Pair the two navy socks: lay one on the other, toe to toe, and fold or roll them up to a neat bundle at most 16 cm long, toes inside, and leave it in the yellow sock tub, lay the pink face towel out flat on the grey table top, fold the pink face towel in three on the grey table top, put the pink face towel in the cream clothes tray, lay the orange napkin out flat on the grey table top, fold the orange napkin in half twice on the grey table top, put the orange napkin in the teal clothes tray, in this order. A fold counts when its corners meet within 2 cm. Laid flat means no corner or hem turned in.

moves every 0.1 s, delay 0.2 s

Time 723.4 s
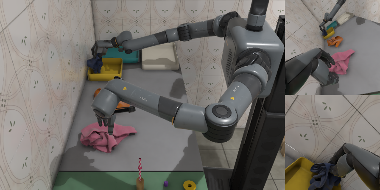C535 R429704631452588503412452502003t511534623i524551625m506556626r487550622e559658618 L467686452500600500525500403036t517479623i526427625m506427625r485427621e553635400

R517510500500499496500
R517509500500499495500
R516510500500499495500
R515510500500499495500
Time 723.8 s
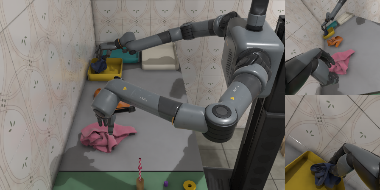C535 R435708632457590502410457501003t511534623i524551625m506556626r487550622e565658622 L467686452500600500525500403036t517479623i526427625m506427625r485427621e553635400

R515510500500499495500
R515509501500500495500
R515510500500500494500
R514510500499499494500
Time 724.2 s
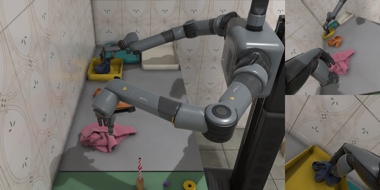C535 R442713632463593502407463500003t511534623i524551625m506556626r487550622e569656626 L467686452500600500525500403036t517479623i526427625m506427625r485427621e553635400

R513511500499499494500e503490507
R513512501500499494500
R513513500500499494500
R511511500500500495500
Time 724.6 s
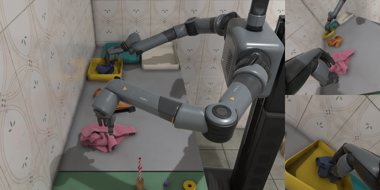C535 R448718632472596501404472499003t511534624i524551625m506556625r487550622e571653629 L467686452500600500525500403036t517479623i526427625m506427625r485427621e553636400

R509511500500500495500
R507509500500500496500
R505507500500500497500m500489495
Rt509533486
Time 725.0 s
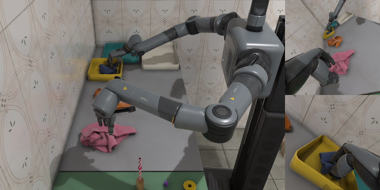C535 R452722632478597501403478499003t511533624i524550625m506556625r487550622e571652629 L467686452500600500525500403036t517479623i526427625m506427625r485427621e553636400

R502503500
R501503500500500499500
hold
hold
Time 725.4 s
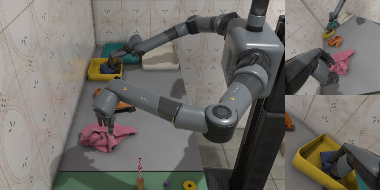C535 R453723632479598501402479499003t511533624i524550625m506556625r487550622e571652629 L467686452500600500525500403036t517479623i526427625m506427625r485427621e553636400

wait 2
R498500500500500499500
R495496500t508524491i499488495m500495497r500503500
R495490500499499499500t506505498i501506500m500506499r499514501
R496483499t506491500i501515500m500511499r498523501
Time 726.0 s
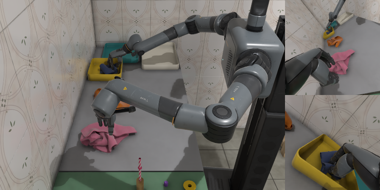C535 R452722632480598501402480499003t511533624i524550625m506556625r487550622e570651629 L467686452500600500525500403036t517479623i526427625m506427625r485427621e553636400

R498478499t505486500i502519500m500512499r499516499
R500477499t503485500i502518499m500513500r499507498
R500478499500499499500t501493500i501511499m500507500r500503499
R501480498500498498500t500499500i500503499e500484504
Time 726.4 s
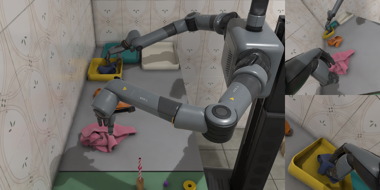C535 R451714632480598500402480498031t517522623i526569625m506569624r485570621e571647631 L467686452500600500525500403036t517479623i526427625m506427625r485427621e553636400

R502481496500496498500i500499500
R504482494500495498500r500501500
R506482491500495498500
R508483489501496497500
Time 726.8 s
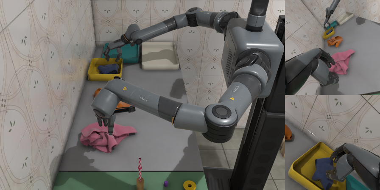C535 R452706630483598499402483493035t517521623i526572624m506572624r485572621e571641633 L467686452500600500525500403036t517479623i526427625m506427625r485427621e553636400

R510484486500496497500
R511485485500495498500
R510489487500496498500
R508493490500497498500
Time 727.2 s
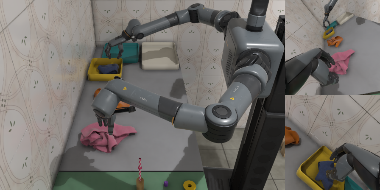C535 R456699624486599499402486486035t517521623i526572624m506572624r485572621e574636635 L467686452500600500525500403036t517479623i526427625m506427625r485427621e553636400

R504496495
hold
hold
R502499495t500498500i500502500m500502500r500502500 L499500500500499500500t500503500i500497500m500497500r500497500
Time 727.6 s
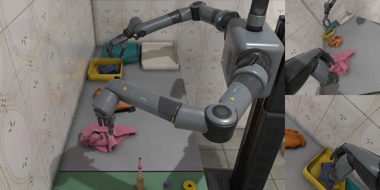C535 R458697622488599499402488484035t517521623i526572624m506572624r485572621e576635636 L467686452500600500525500403036t517479623i526427625m506427625r485427621e553636400

R505497488 L498500501501499501500t500504500i500496500m500496500r500496500
R507495482500500501500 L496500501t500504500
R509493476500499501500 L495501501502500501500
R512493469 L493501501503500501500
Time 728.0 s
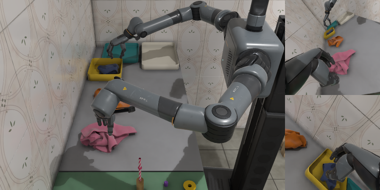C535 R460696617487599499402487484038t517520623i526574624m506574624r485574621e577634636 L466686452500600501526501403042t517482623i526424625m506423625r485424621e553636400

R514493465499499501500 L493502501504499501500
R515493461 L492502502504499501500
R516494458e503499501 L492502503504499501500
R515495458500499501500 L492502503504499501500
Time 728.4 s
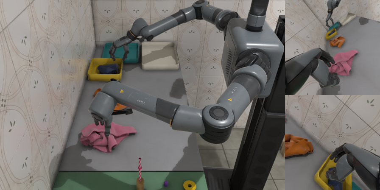C535 R466693603486599498403486483038t517519623i526574624m506574624r485574621e581634638 L462687453498600506526507404044t517483623i526423625m506423625r485423621e551638402

R515496458500498501500 L492503503504499501500
R515497457 L492503503504499501500
R513497457499499501500 L492503504504499502500
R512499457499498501500 L492504504504499502500
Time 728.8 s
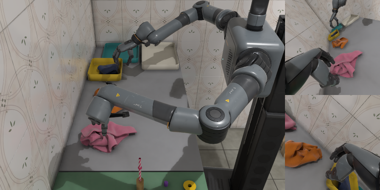C535 R472690584485599498403485481038t517519623i526574624m506574624r485574621e581635637 L459688455497599512528513405044t517483623i526423625m506423625r485423621e549640404

R512500456 L492504505504500501500
R511501457e485513492 L492504504505499501500
R511502458500501501500 L492504504505499502500
R512503456500502501500 L492504504505499502500
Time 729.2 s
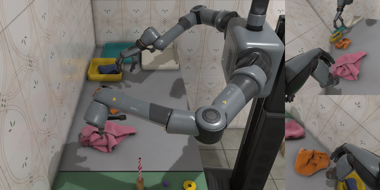C535 R477690566484599497403483480038t517519623i526574624m506574624r485574621e576641635 L455690457495598519528520406044t517483623i526423625m506423625r485423621e548643406

R513504454500502501500 L492504505505499502500
R513507453500502500500 L492506506505498501500
R512509454500503500500e477521477 L492506506505498502500
R512511454500503501500 L492506506505499502500
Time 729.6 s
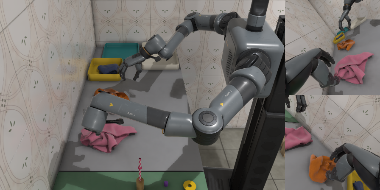C535 R483692546483598498403482483038t517519623i526574624m506574624r485574621e568651628 L452692459492596526530527408044t517483623i526423625m506423625r485423621e546647408

R511512454500502501500 L493507506505499502500
R510512454500502501500 L493507506505498502500
R509512455500503501500e480518466 L493508506504498502500
R508515457500503501500 L493508506504499501500
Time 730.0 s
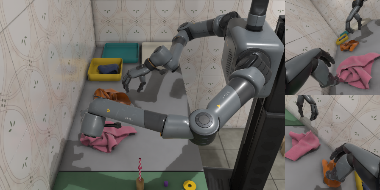C535 R488698524481598498403481487038t517519623i526574624m506574624r485574621e558661615 L448695462488593534531536412044t517483623i526423625m506423625r485423621e545650411

R507517459499502500500 L493509507505499501500
R505518461499502500500 L492509508505498502500
R502518464500503501500e489512466 L492510508505498502500
R500521468500503501500 L494511508505498502500
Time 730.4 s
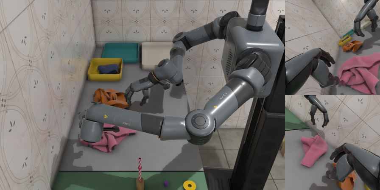C535 R491704509481598499402481491038t517519623i526574624m506574624r485574621e552668599 L445699465486591539532542415044t517483623i526423625m506423625r485423621e543653415

R499523473 L495513508504498502500
R499524478500502500500 L495513508503498501500
R499523483 L496511508502498501500
R499518488499501500500e500504486 L497508505501499501500
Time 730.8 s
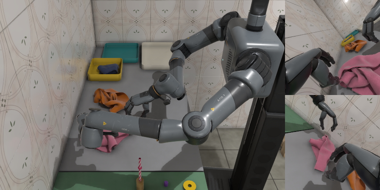C535 R490714496480598500402480495038t517519623i526574624m506574624r485574621e550672586 L442704468483588544533548418044t517483623i526423625m506423625r485423621e541658419

R499513491499501501500 L499506503501499501500
L499502501
R501502498500500500500
hold
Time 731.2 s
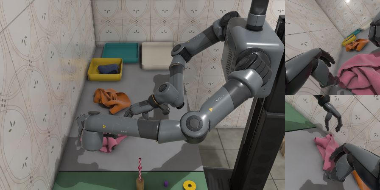C535 R490720492480598500402480496038t517519623i526574624m506574624r485574621e550674581 L441707470481587545534549420044t517483623i526423625m506423625r485423621e541659421

L500500501
hold
L500501502
L499502503
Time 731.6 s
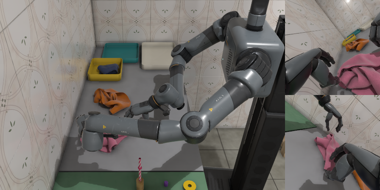C535 R490720492480598500402480496038t517519623i526574624m506574624r485574621e550674581 L441707470481587545534549420044t517483623i526423625m506423625r485423621e541659421

L498504505501499499500
R500500501 L498506505
L498507505500499500500
L498506504500498500500
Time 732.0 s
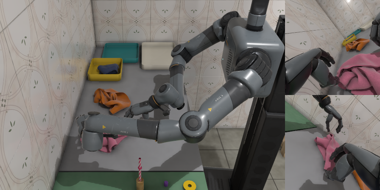C535 R490720492480598500402480496038t517519623i526574624m506574624r485574621e550674581 L440709472481587546535550420044t517483623i526423625m506423625r485423621e540660423

L499507503
L499508502
L499508501
L500508501
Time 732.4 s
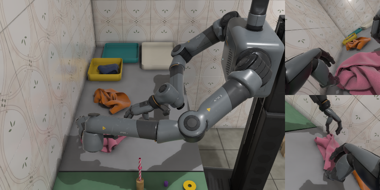C535 R490720492480598500402480496038t517519623i526574624m506574624r485574621e550674582 L440712473480587546536550421044t517483623i526423625m506423625r485423621e540661425

L500507503
L499504504e497499502
L498501505
L498500504
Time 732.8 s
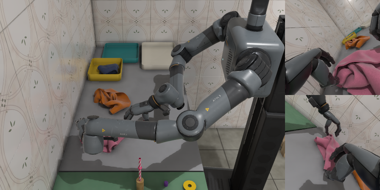C535 R490720492480598500402480496038t517519623i526574624m506574624r485574621e550674582 L439715474480587546536550421044t517483623i526423625m506423625r485423621e539662426

hold
L500500501
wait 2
L499500502
L498501505499500500500
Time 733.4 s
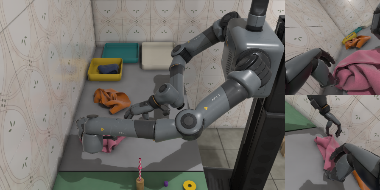C535 R490720492480598500402480496038t517519623i526574624m506574624r485574621e550674582 L439715475480587546536550421044t517483623i526423625m506423625r485423621e538661427

L498501506498500500500
L498501506
L498501505499500500500
L498502504498500500500
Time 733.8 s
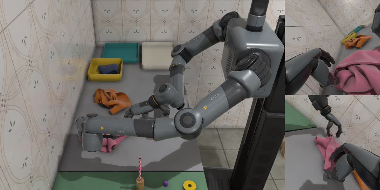C535 R490720492480598500402480496038t517519623i526574624m506574624r485574621e550674582 L438715477480588544536548420044t517483623i526423625m506423625r485423621e537661429

hold
L500500501
hold
L500500500
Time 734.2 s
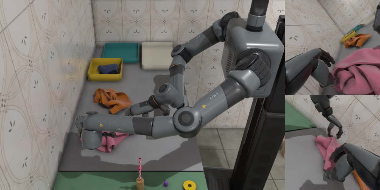C535 R490720492480598500402480496038t517519623i526574624m506574624r485574621e550674582 L437716479480588543536547419044t517483623i526423625m506423625r485423621e536661429

Lt500496500i500503500m500503500r500503500
L501501498t500494500i500505500m500505500r500505500
L502503495i500505500m500505500
L503504493t500496500i499505500m500505500r500505500
L503503493t500497500i499505500m500505500r500505500
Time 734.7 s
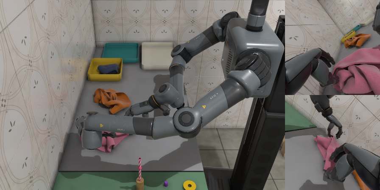C535 R490720492480598500402480496038t517519623i526574624m506574624r485574621e550674582 L438716478480588543536547419035t517479623i526427625m506427625r485427621e537661429

L503503494t500497500i499505500m500505500r500505500
L503504495t500497500i499506500m500505500r500505500
Lt500497500i499506500m500505500r500505500
Lt500497500i499506500m500505500r500505500
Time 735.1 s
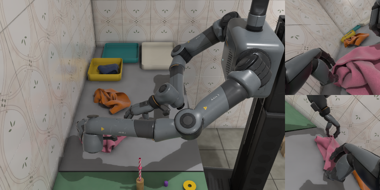C535 R490720492480598500402480496038t517519623i526574624m506574624r485574621e550674582 L439718475480588543536547419025t517475623i525433625m506433625r486433621e538662428

L500499500t500496500i499506500m500505500r500505500
Li499506500m500505500r500505500
L500500500t500496500i499506500m500505500r500505500
Lt500496500i499507499m500505500r500505500
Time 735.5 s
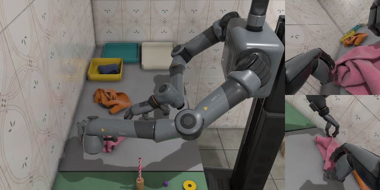C535 R490720492480598500402480496038t517519623i526574624m506574624r485574621e550674582 L439718475480588543536547419015t517471623i525441625m506439625r486439621e538662428

Lt500496500i499507499m500505500r500505500
Lt500496500i499506499m500505500r500505500
Lt500496500i500505500m500505500r500505500
Lt500495500i500505499m500506500r500505500
